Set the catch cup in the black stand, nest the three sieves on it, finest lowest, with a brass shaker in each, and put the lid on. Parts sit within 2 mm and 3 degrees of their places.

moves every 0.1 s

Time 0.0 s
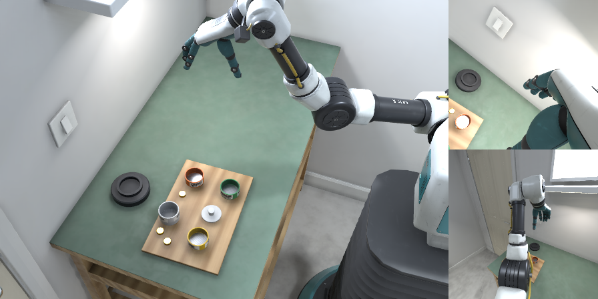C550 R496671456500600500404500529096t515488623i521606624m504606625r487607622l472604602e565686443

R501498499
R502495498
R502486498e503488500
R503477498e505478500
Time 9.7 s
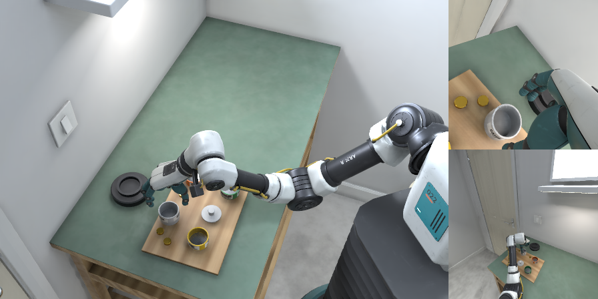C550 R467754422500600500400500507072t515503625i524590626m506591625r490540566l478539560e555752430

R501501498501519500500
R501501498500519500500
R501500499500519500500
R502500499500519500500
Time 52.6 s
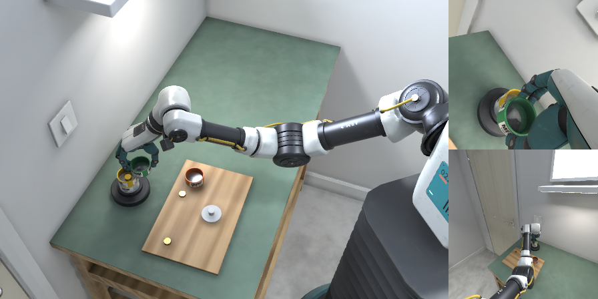C550 R446742444501600500400501494048t515516624i524580625m506578625r490542556l478542551e544721442

R467505502
R483512501
R495512500
R502508500
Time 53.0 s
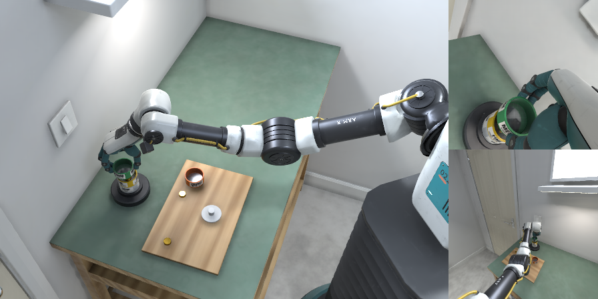C550 R436746444501600500400501494048t515516624i524580625m506578625r490542556l478542551e538712436

hold
hold
hold
hold
hold
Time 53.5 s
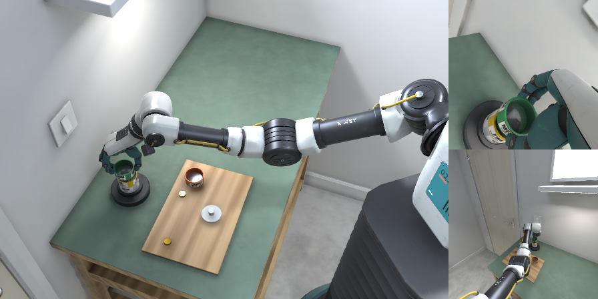C550 R437747444500600500400500494048t515516624i524580625m506578625r490542556l478542551e539713437

R503498500
hold
hold
R502497500
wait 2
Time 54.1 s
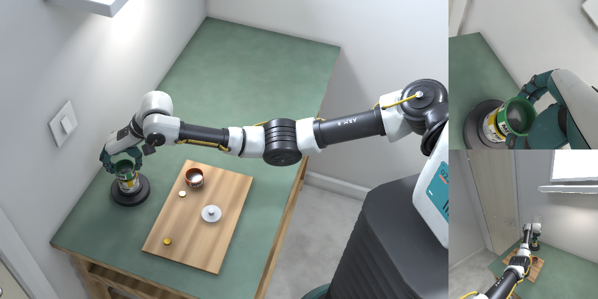C550 R437747445500600500400500494048t515516624i524580625m506578625r490542556l478542551e539714437

hold
R503499500
R503501501
R503502501
R502503500
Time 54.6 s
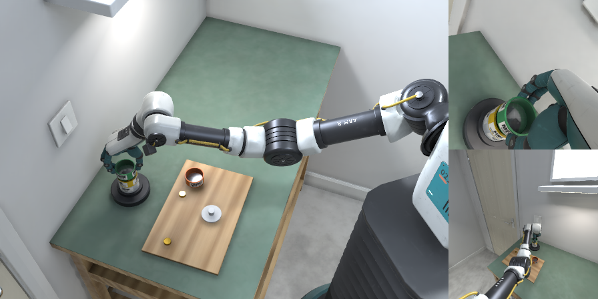C550 R437748445500600500400500494048t515516624i524580625m506578625r490542556l478542551e539714437

R502503499
R502503498
hold
R502499499
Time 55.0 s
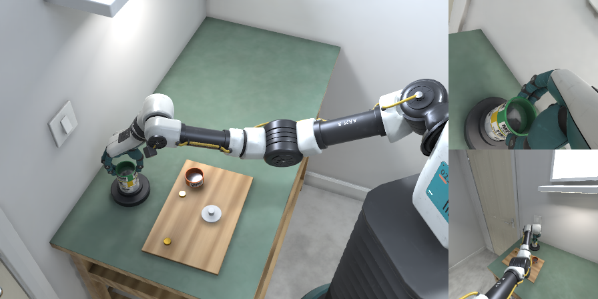C550 R438750445500600501400500494048t515516624i524580625m506578625r490542556l478542551e540715437

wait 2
Rt500508499i500496500m500496499
Rt500502500i500499500m500499500
Rt500498500i500502500m500502500
Rt500496500i500504500m500504500
Rt500493500i500507500m500507500r500500501l500500501
Rt500488500i500511500m500512500r500500503l501498503
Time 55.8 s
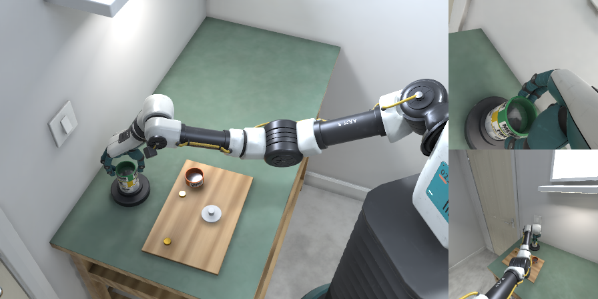C550 R438750445500600500400500494060t515510624i524586625m506584625r490542557l478542552e540715437

Ri500507500m500509500r500499504l500499503
Rt500494500r500498506l501498505
Rr500500504l500499503
Rm501500500r500500504
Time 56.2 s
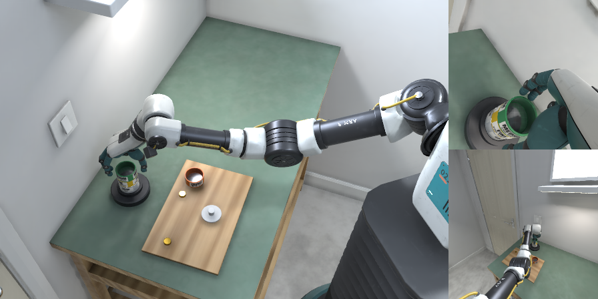C550 R438750445500600500400500494075t515502624i524591625m506592625r490541563l478539556e540715437

R502495499l500500502
R502486499r500500502
R504478497r500500502
R509472490l501500501
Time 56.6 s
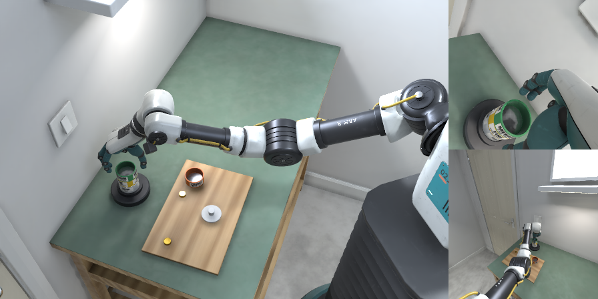C550 R438745444500600501400500494075t515502624i524591625m507592625r490541565l478539558e539714437

R516477480r500499501l501500501
R523492468
R528508461l500500501
R528518460
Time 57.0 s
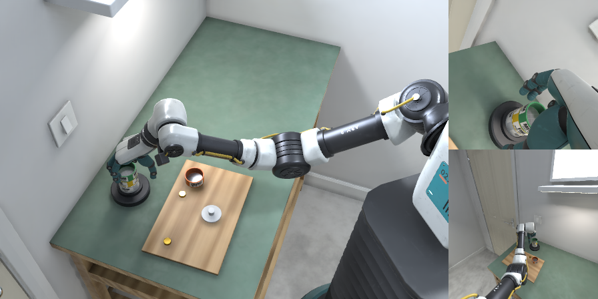C550 R447743432499600501400499494075t515502624i524591625m507592625r490540566l479539559e544723434

R526520462
R526520462
R526520461
R526521459
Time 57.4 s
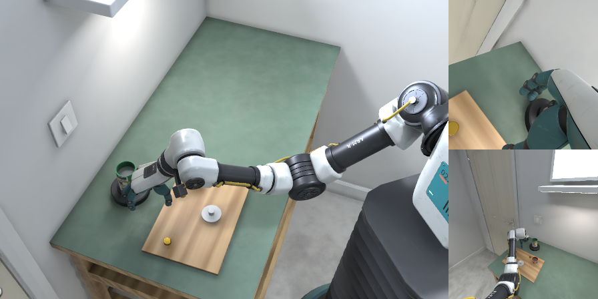C550 R457752416500600501400500495075t515502624i524591625m507592625r490540566l478539560e553734426

R525523459
R524521464
R519517474
R511515486
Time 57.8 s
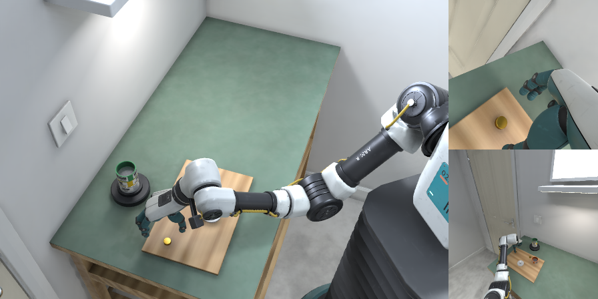C550 R466761403500600501400500494075t515502624i524591625m507592625r490540566l478539560e563741416

R503512495
R501507499
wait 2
R501498499
hold
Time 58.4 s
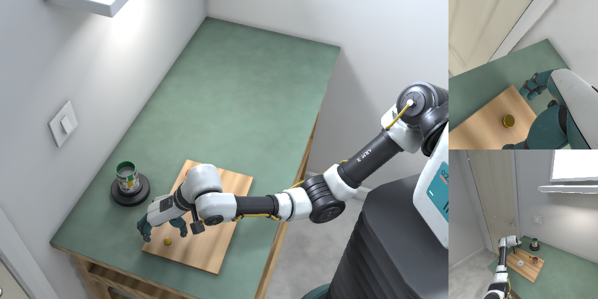C550 R466764403500600501400500494075t515502624i524591625m507592625r490540566l478539560e564742415

Ri499501500m499498500
Rt500496500i497506500m499482495
Rt500491500i494511500m498462478
Rt500488499i493511499m500459460
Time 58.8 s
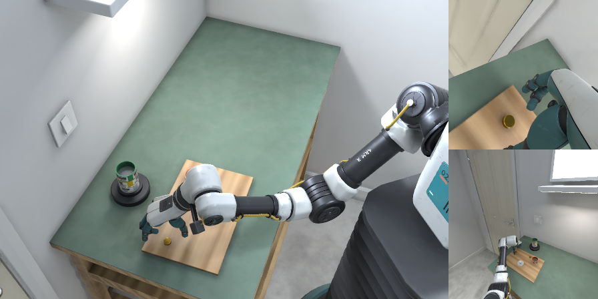C550 R466764403500600500400500494071t515495624i519601625m504562611r490540566l478539560e564742415

Rt500490498i494507498m501473458
Rt500495499i497503499
hold
Rt500499500m500499496
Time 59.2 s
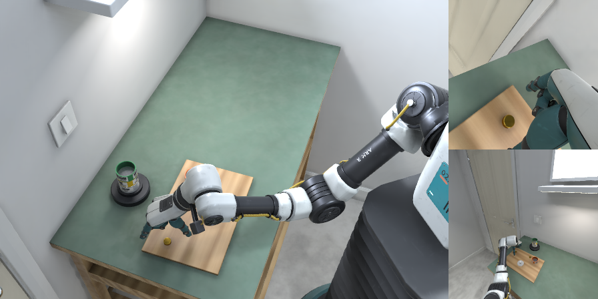C550 R466764403500600500400500494072t515488623i515605624m506544576r490540566l478539560e564742415

Rt500504501i500498501
Rt500511501i500489501
R502499499t500512501
R503500499t500512499i500488498
R503501498t500511493i500488489
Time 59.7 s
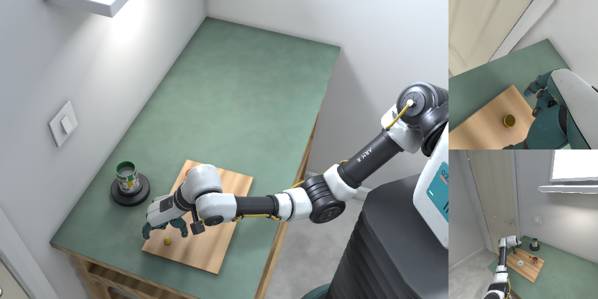C550 R466764403500600501400500494052t515501624i515593625m506544575r490540566l478539560e564742415

R503500498t500512486i501486483
R503500498t501511484i501489485
R502502499t501511489i501490493
R501506499t500506496i499500500
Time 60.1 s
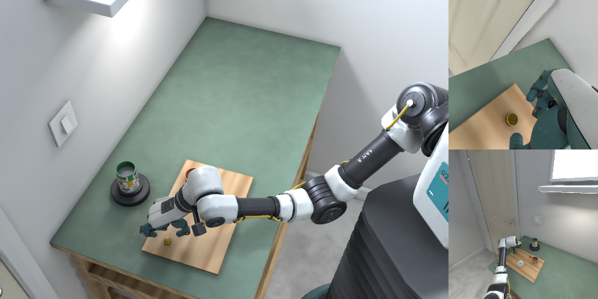C550 R467765402500600500400500494029t516516608i516576608m506544575r490540566l478539560e565742415

R501512499t500508497i501495498m500500498r500500498l500500499
R502517498t501504499i501495499m500500499r501500500l501500500
R503516499
R502512499i500498501m500500501r500500501l500500501
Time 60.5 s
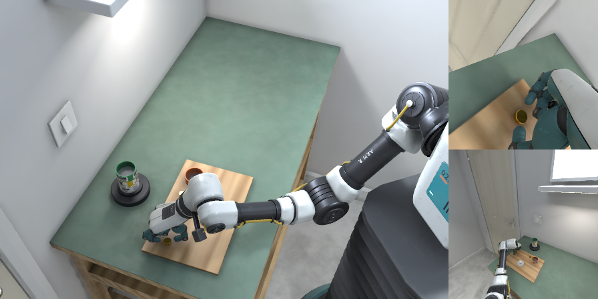C550 R467772402500600500400500494019t517522606i517570607m506544573r491540566l479539559e567743415

R501505500t500501500
Rt500502500
R502499500t500505498i501493497m500500499r500500499l500500499
Rt500499500i500499500l501500500
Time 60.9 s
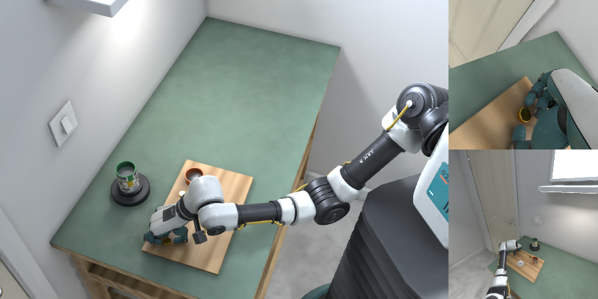C550 R467774402500600500400500494016t517525606i517568607m506544574r490540566l478539560e568744415

Rt500499500i500501500m500500501r500500501
R500498499t501506501i501494502m500500501r500500501
R499499500t500511501i501489501
R499499500t500511500
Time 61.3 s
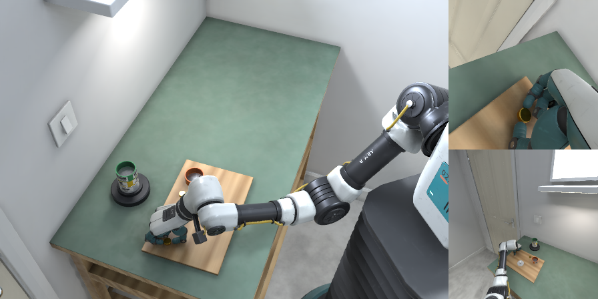C550 R466774402500600500400500494008t517530607i518562608m506543574r490540566l479539560e567744415

Rt500505500i500499500
R501500500t500499498i500498498m500500499r500500499l500500499
Rt501501497i501496497m500500497r500500497l500500497
Rt501502497i501494497
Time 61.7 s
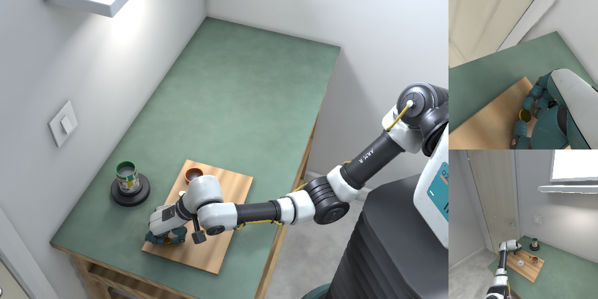C550 R466774402500600500400500494008t517530606i518561607m506543573r490540565l479539559e567744415

Rt501504498m500500497r500500497l500500497
R501496500t500505498i501493498m500500497r500500497l500500497
R500489500m500500497r500500497
R497480502m500500497r500500497l501501498
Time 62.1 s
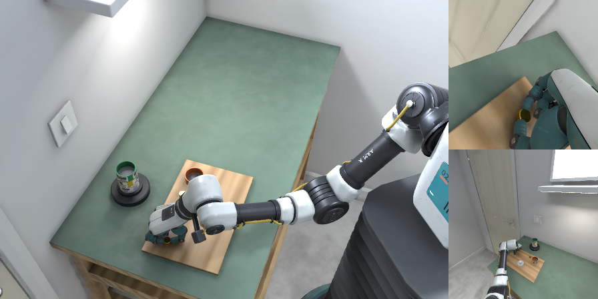C550 R466773403500600501400500494006t518531606i518561608m506543569r490540561l479539555e567743415

R491472509m500500497r500500497l501501498
R485469519
R480469530m500500497r500501498l500500498
R478473536
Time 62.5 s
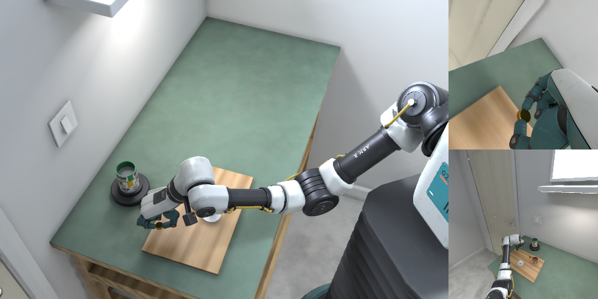C550 R460762410500600501400500494006t518531607i518561609m506543566r490540558l479540553e559739420

R475475540
R475476540i501492496m500501498r499501499l500501499
R475474539
R476473538
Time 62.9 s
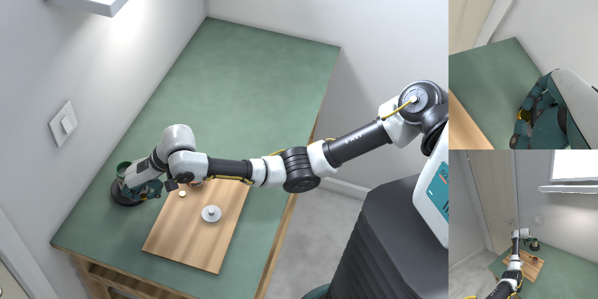C550 R450753426500600500400500494007t518531607i518561609m506544563r490541557l479541551e549729430

R475473537r500501499l500501499
R475477536
R478486532
R485497525
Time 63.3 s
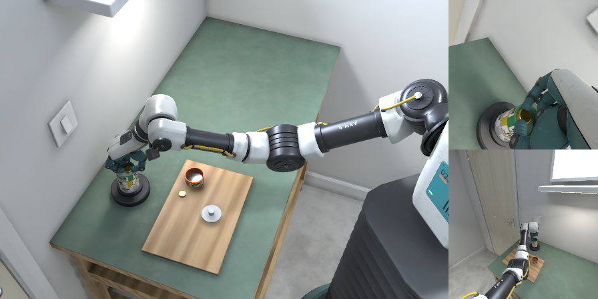C550 R439745440500600500400500494007t518531607i518561608m506544563r490542556l478542551e540716436

R493507514
R500511505
hold
R502501499
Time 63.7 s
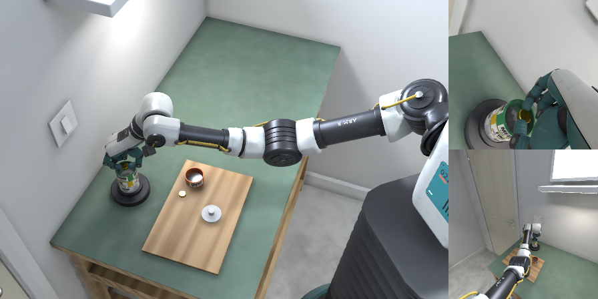C550 R437749444500600500400500494007t518531607i518561608m506544563r490542556l478542551e539714437

hold
hold
R502499501
R502499503t500509495i503487493m500500501r500501501l500499501
R501500503t501516491i504481488
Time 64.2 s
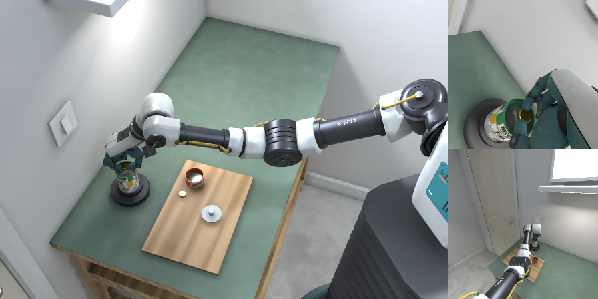C550 R437749445500600500400500494007t518531607i518561608m506544563r490542556l478542551e539714437

R501500501t501519489i504479486
R501500500t502520489i504478485r500500499
Rt502519491m500501499l500501500
hold
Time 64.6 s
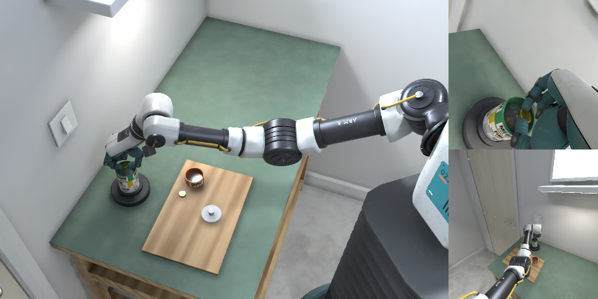C550 R437750446500600500400500494005t518533605i518560609m506545564r490543556l478541551e539714437

Ri505478484
hold
Rt501510496i503487493
Rt500500499i500499500
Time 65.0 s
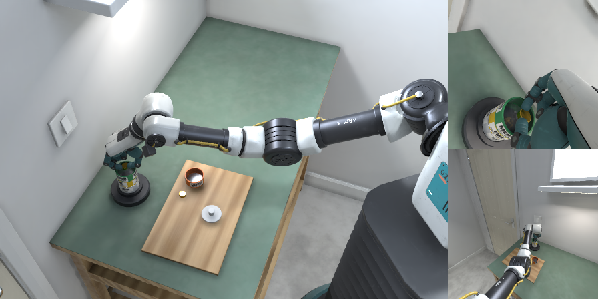C550 R437750446500600500400500494005t518533606i519560609m506545563r490543556l478542551e539714437

Rt500498500i499502500
Rt500495501i499504499
Rt499492500i498509498m500499503r500499502l500500501
Rt500494500m500498507r500499504l501497503
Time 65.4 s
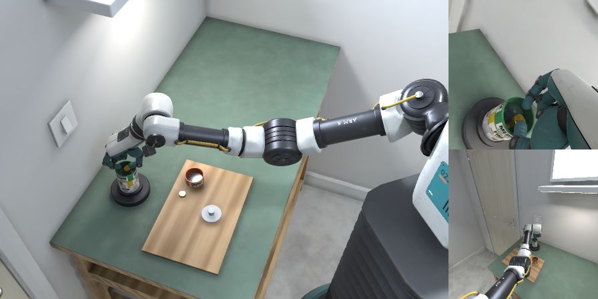C550 R437750446500600500400500494012t517528606i518565609m506545563r490542557l478542552e539714437

Rt500498500i499504499m500498507l501499503
Rm500499507r500499506l501498505
R502494499m500500505r500499505
R502488499i500499500r500499505l500499504
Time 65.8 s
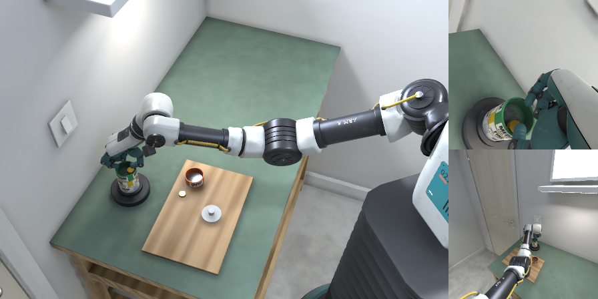C550 R437749446500600500400500494015t517526606i517569608m506543572r490541563l479539557e539714437

R502482500r500500502l500500502
R502481500r500500502l500500502
R501484500
Rm500500501
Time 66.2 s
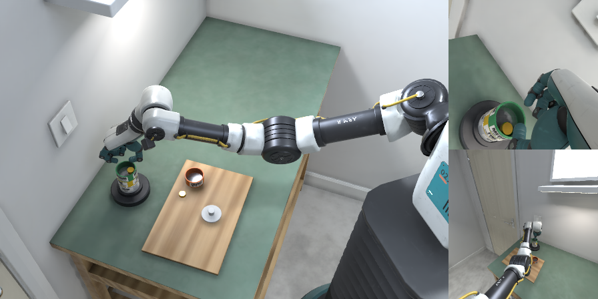C550 R437743446500600500400500494015t517526606i517568608m506543574r490541566l478539559e538712438

hold
hold
Rt503501501i500503501m500500501
Rt525514503i498518508m499501515r500499506l501500501
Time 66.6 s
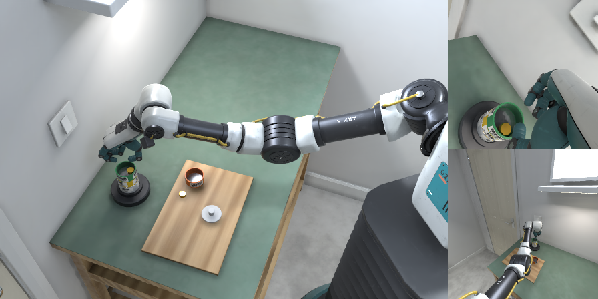C550 R437743446500600500400500494015t520527607i517570609m506543575r490540567l478539560e538712438

Rt543533496i501544508m498530546r498506531l500499514
Rt544550482i506562493m498583543r495546553l492522540
Rt522557470i509549486m499601513r488595530l481564537
Rt495550468i508526485m500575485r493590503l479578512
